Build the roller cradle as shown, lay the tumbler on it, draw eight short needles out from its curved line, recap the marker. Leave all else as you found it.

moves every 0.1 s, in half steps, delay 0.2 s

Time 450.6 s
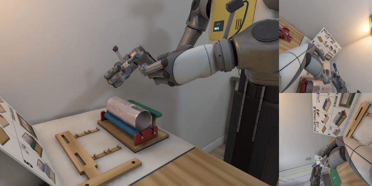C516 R486522393539465415437557447003t517540634i526559635m506560635r489546560e546548510 L508513360443512581574466557021t515475622i517423623m507453580r489456571e634509298

R488502483511500507500t495512496 L474494481489510493500
R491500487507500506500t495512496 L474496487491508496500
R494500492505500505500t495512496 L483496494
R499500498t495513495 L492496498496502499500
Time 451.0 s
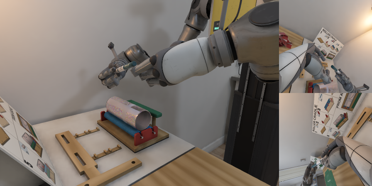C516 R483523388542474413434557451003t517540634i526559635m506560635r489546560e539546506 L503513354452522585578466553021t515475622i517423623m507453580r489456571e627491288

Rt495513495
Rt495513496
Rt495512496
Rt495512496
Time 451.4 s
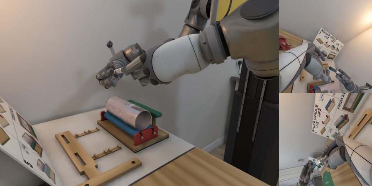C516 R482523386543477413433557452002t517541634i526559635m506560635r489546560e538545505 L501513352454525585579467552021t515475622i517423623m507453580r489456571e623487286

Rt495513495
R501498504t495513495 L501498504
Rt495513496
R501498504t495512496
